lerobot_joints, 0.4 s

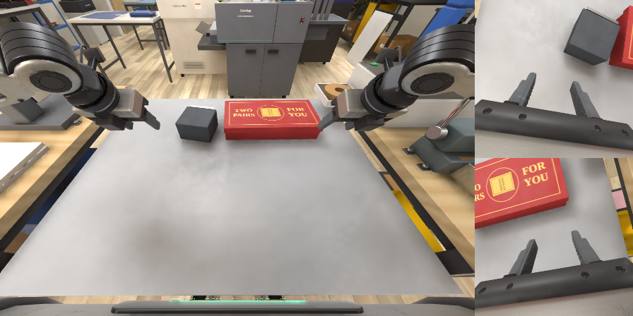R joints 123 66 -119 128 74 -69 65, 444 -255 160, 50 0 -86, 0 -100 0, 60. L joints 100 66 -92 128 71 -79 63, 445 245 161, 50 0 -87, 0 -100 0, 60. Torso joints 368. Base. Head 0 50. Camera 117 0 417, 64 0 -77, 0 -100 0
{"right_j1.pos": 123.1, "right_j2.pos": 66.0, "right_j3.pos": -119.0, "right_j4.pos": 127.7, "right_j5.pos": 74.1, "right_j6.pos": -68.6, "right_j7.pos": 64.7, "right_grip.pos": 55, "left_j1.pos": 99.8, "left_j2.pos": 66.5, "left_j3.pos": -92.2, "left_j4.pos": 127.7, "left_j5.pos": 70.7, "left_j6.pos": -78.8, "left_j7.pos": 63.1, "left_grip.pos": 55, "t1.pos": 367.8, "forward.pos": 0.0, "left.pos": 0.0, "turn_left.pos": 0.0, "pan.pos": 0.0, "tilt.pos": 49.9}

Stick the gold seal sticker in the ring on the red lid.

{"done": true}
